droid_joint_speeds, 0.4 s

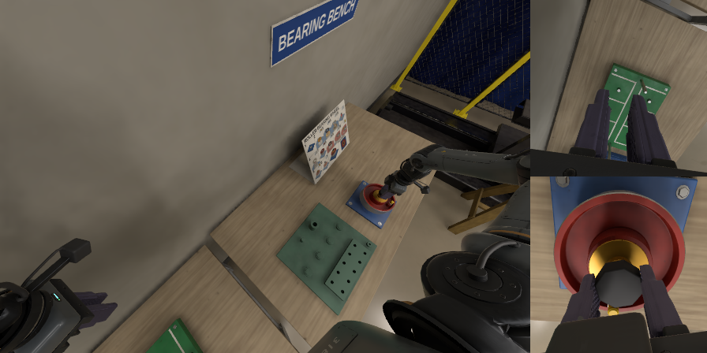R joints 43 95 -95 77 -40 14 49, 195 -723 995, 0 0 -100, 48 -87 0, 42. L joints 145 49 -125 133 -74 31 -78, 358 240 1352, 0 0 -100, -91 -42 0, 21. Torso joints 646. Base. Head -34 59. Camera 216 -38 1764, 42 -29 -86, -57 -82 0

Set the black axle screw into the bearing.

[0.22, -0.01, -0.19, -0.02, -0.03, 0.00, 2.15, 0.65, 0.00, 0.00, -0.01, 0.00, 0.00, 0.00, 0.00, 0.78, 0.002, 0.000, 0.000, 0.000, 0.00, 0.00]
